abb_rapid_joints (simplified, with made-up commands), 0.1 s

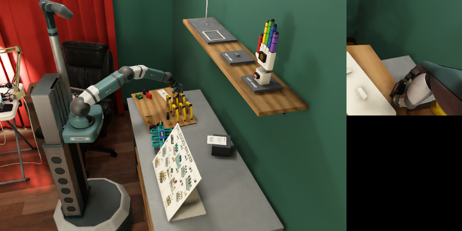R joints -39 66 52 24 5, 646 501 44, -3 5 -100, 82 57 0, 23, tips 16 20 124, 15 73 125, 6 44 71. Torso joints 602. Base. Camera 549 -1461 1258, 3 81 -58, 100 -3 0
MoveAbsJ [-39.2,66.2,52.5,24.0,5.4], v10, fine, tool0;
g_MoveTo 23.0;
Set_thumb [15.7,20.3,124.1];
Set_index [14.9,72.7,125.0];
Set_middle [6.1,43.8,70.5];
Set_torso [601.6];
Set_base [0.0,0.0,0.0];

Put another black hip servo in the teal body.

MoveAbsJ [-39.2,66.4,52.1,24.4,5.7], v20, fine, tool0;
g_MoveTo 19.4;
Set_thumb [15.4,22.7,124.5];
Set_index [15.0,69.7,124.9];
Set_middle [6.1,43.8,70.7];
